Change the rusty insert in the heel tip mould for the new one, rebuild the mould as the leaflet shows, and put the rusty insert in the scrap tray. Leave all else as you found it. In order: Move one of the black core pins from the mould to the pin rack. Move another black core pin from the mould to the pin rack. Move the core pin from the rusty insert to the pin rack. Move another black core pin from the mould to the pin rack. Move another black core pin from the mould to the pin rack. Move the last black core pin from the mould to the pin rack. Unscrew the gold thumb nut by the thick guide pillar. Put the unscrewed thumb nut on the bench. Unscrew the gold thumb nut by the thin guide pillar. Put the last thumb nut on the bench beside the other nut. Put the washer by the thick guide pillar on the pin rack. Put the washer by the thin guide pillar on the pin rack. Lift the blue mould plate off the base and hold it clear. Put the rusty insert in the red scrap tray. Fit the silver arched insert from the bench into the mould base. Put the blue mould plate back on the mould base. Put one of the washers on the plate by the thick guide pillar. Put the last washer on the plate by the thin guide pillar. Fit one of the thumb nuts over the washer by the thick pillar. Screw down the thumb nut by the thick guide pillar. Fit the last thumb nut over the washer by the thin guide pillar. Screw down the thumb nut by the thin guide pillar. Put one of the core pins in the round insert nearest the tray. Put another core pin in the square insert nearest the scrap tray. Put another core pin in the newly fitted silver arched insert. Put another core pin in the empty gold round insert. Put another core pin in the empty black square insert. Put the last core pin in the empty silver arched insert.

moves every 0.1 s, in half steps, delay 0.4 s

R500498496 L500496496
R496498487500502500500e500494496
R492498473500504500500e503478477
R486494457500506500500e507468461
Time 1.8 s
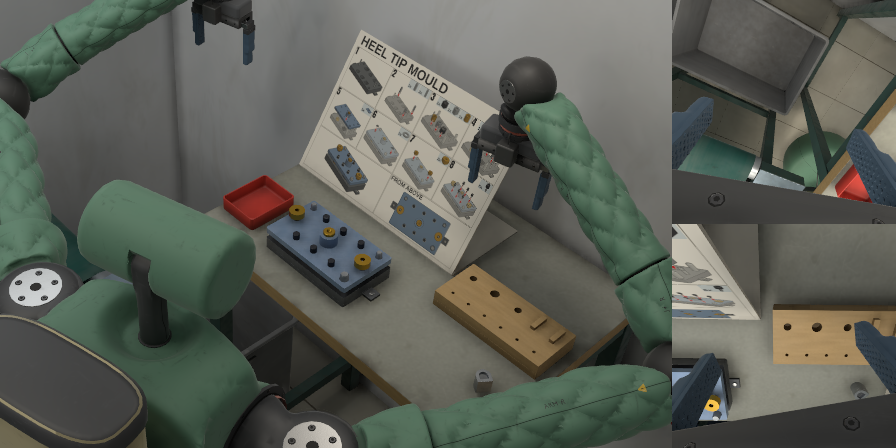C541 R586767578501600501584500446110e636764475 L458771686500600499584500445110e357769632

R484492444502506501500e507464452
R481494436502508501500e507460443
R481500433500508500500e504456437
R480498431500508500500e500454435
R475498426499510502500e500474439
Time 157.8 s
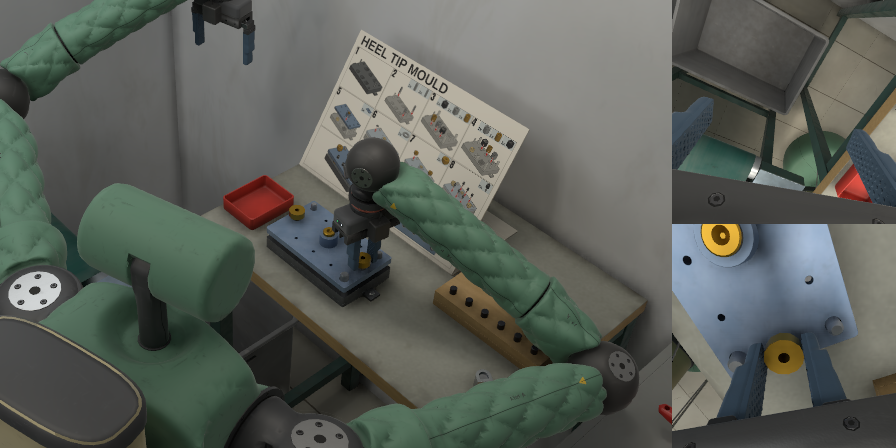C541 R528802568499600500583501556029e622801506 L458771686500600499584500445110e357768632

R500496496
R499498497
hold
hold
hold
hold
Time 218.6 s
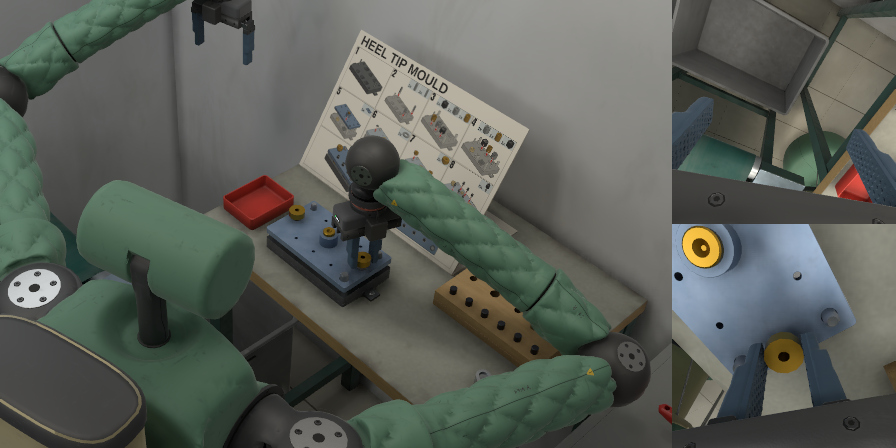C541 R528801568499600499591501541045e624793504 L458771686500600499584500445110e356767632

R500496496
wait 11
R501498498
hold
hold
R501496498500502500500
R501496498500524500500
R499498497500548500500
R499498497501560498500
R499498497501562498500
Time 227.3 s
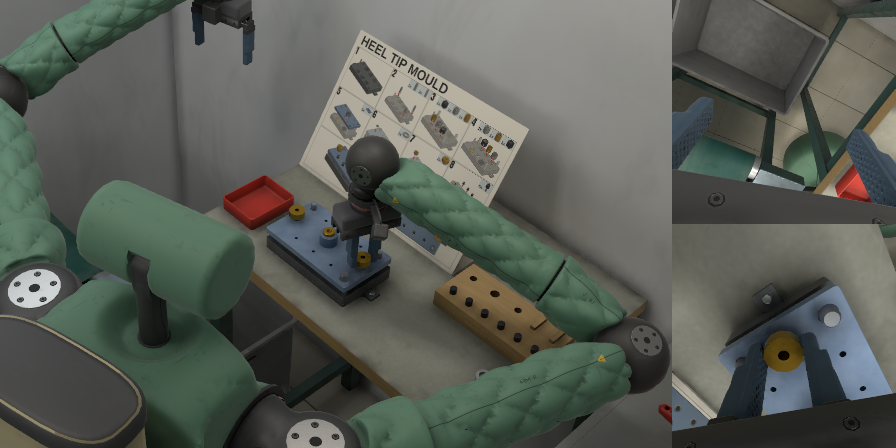C541 R528801568500600498409500458029e627781500 L458771686500600499584500445110e356767632

R502496496500418500500
R502498496500418500500
R501498498499418502500
R502498496499420502500
R502496496502420501500
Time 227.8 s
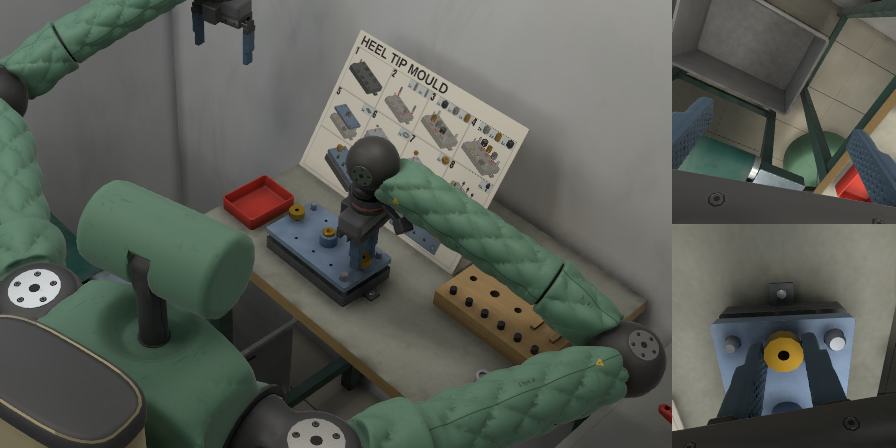C541 R528801568500600499454499411029e627785502 L458771686500600499584500445110e356767632

R502496496502420501500
R502498496500418500500
R501498498500420500500
R501498498500420500500
R501496498502420501500
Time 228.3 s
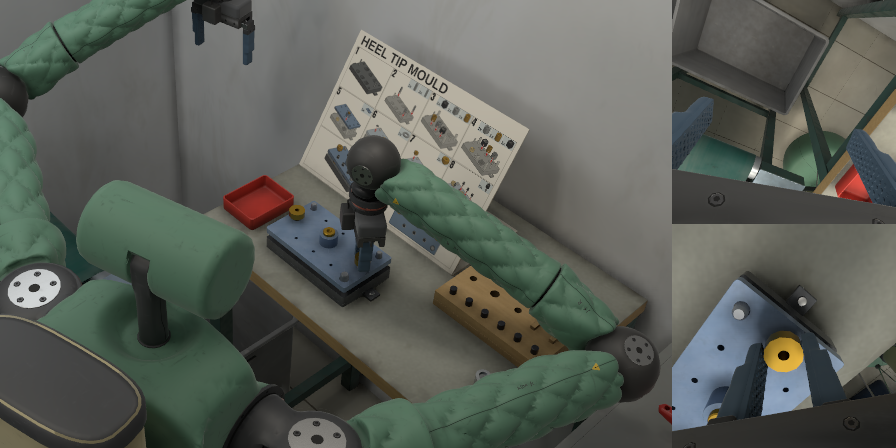C541 R528801568500600499519499402029e626788502 L458771686500600499584500445110e356767632

R499496497502420501500
R500498496500420500500
R499498497500420500500
R501496498502420501500
R501496498501420503500
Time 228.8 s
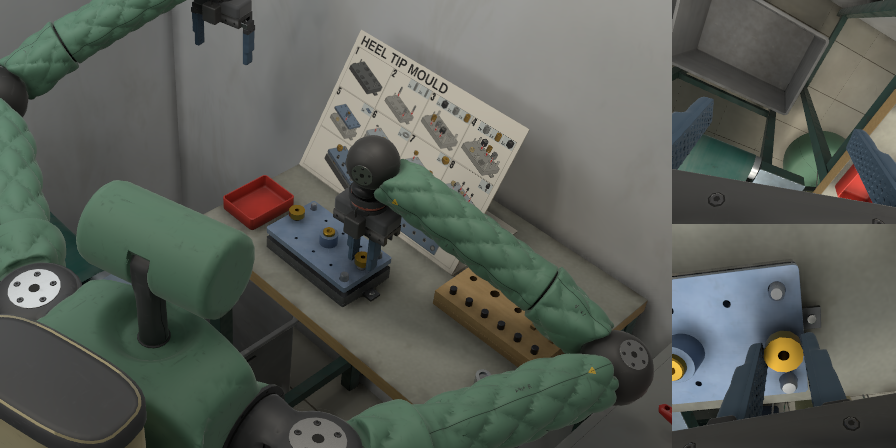C541 R528801568500600500585500448029e625793504 L458771686500600499584500445110e356767632

R501498498499420502500
R501498498500434500500
R499496497502466501500
R499496497
hold
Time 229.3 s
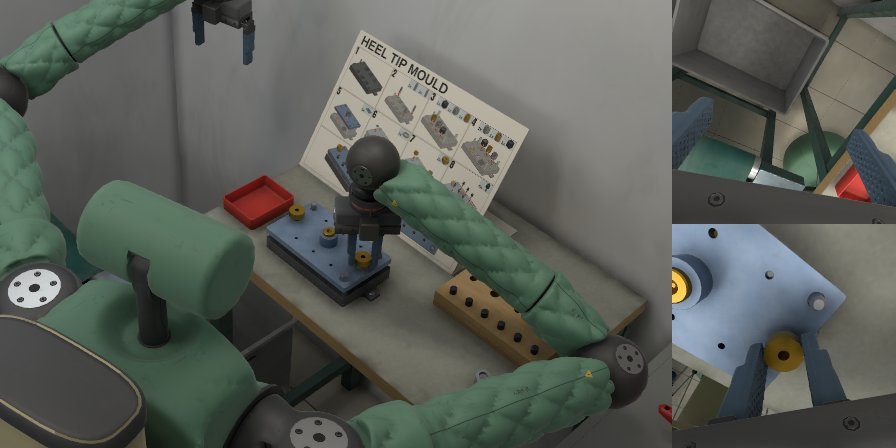C541 R528801568499600500599501512029e624795505 L458771686500600499584500445110e356767632

hold
R499496497500500500500
Re502494496
R500496496
R500498496e497512501
hold
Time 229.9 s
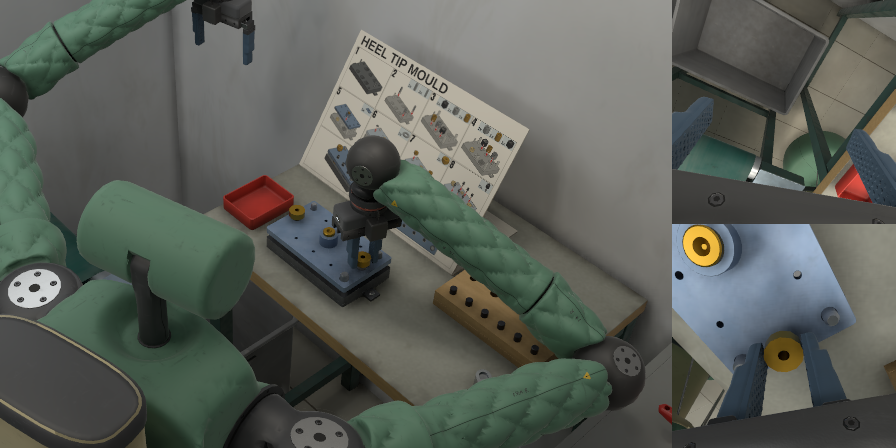C541 R528801568499600499591501541029e623797505 L458771686500600499584500445110e356767632

hold
hold
hold
hold
hold
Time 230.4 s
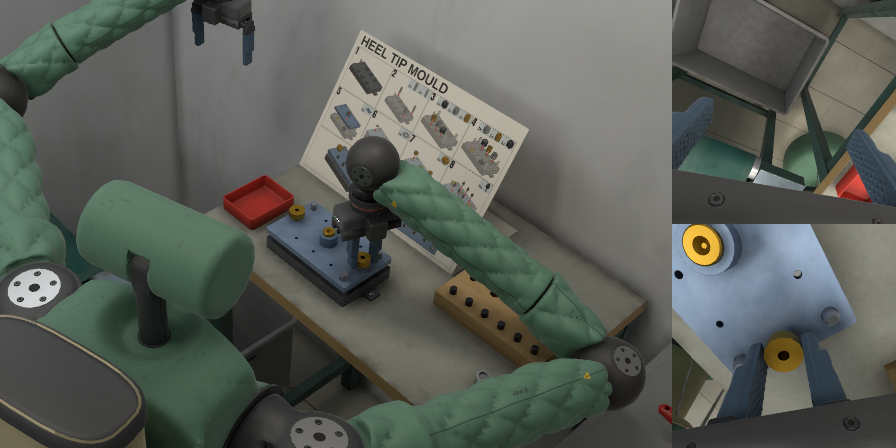C541 R528801568499600499591501541029e623796505 L458771686500600499584500445110e356767632

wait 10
R501498498500500500516
hold
hold
hold
hold
hold
hold
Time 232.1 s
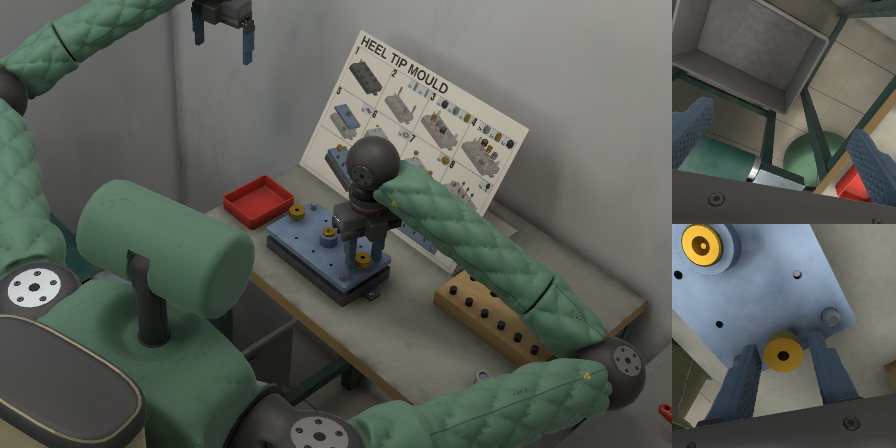C541 R528801568499600499591501541045e623796505 L458771686500600499584500445110e356767632

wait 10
R500496496e501498498
Re505490496
R501496498e505486496
Re505488496
R502496496e505486494
hold
Re502496496
